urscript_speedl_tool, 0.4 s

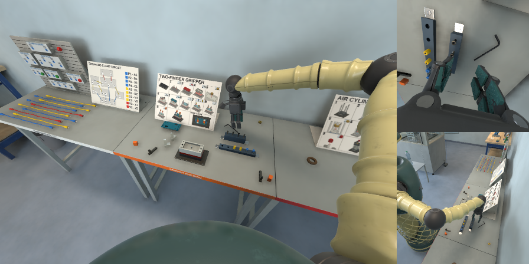R 222 590 662, 22 97 -9, 36 0 93, 51. Base. Head -6 45. Camera 705, 0 71 70, 100 0 0

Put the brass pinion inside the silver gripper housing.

speedl(in_tool([-0.137, 0.182, 0.076, 0.01, -0.19, 0.06]), a=5)
rq_move(149)
set_base([0.000, 0.000, 0.000])
set_head([0.00, 0.00])
